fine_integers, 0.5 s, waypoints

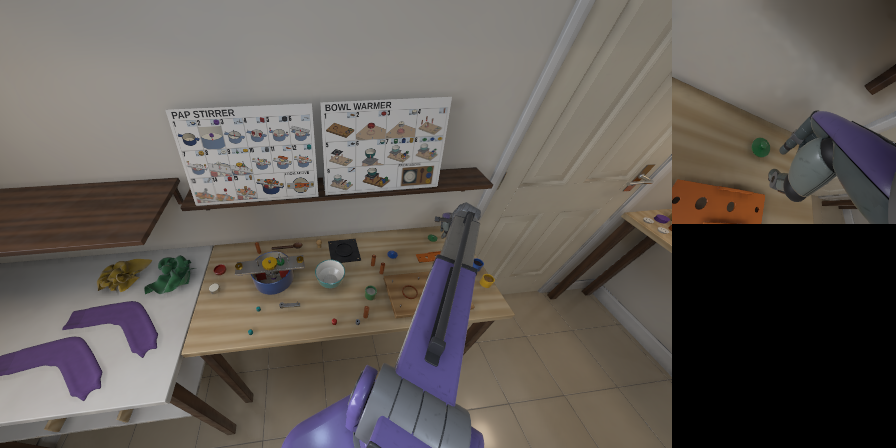R 539 -620 101, -1 1 -100, 80 -59 -1, 10, tips 15 27 122, 15 68 123, 6 36 87, -8 31 78, -18 32 70. Base. Camera 30 133 893, 66 -31 -69, -43 -90 0
53899,-62041,10115,-27958,-14123,22,1001,1546,2703,12187,1528,6781,12292,618,3628,8661,-845,3147,7815,-1833,3219,7029,0,0,0

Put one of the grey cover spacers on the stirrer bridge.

51223,-71312,8791,-28389,-13503,-10,999,1570,2775,12188,1535,6852,12298,640,3610,8615,-835,3114,7693,-1794,3199,7071,-3,3,2
